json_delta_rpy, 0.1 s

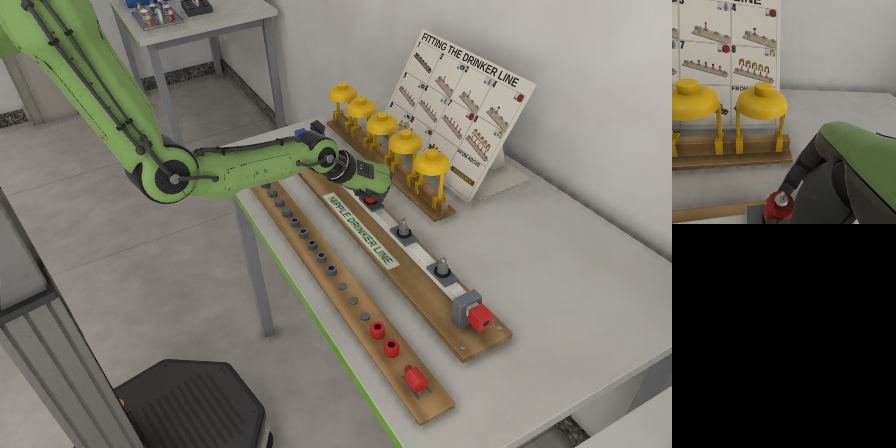R 563 -223 98, 26 33 -91, 78 -62 0, 12, tips 16 28 124, 15 65 125, 6 45 63, -10 43 56. Base. Camera -48 -939 786, 45 63 -63, 78 -62 -7

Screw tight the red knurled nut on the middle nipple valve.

{"arm": {"rotation": {"roll": 0.8, "pitch": -0.4, "yaw": -0.7}, "grip": 0.00}}
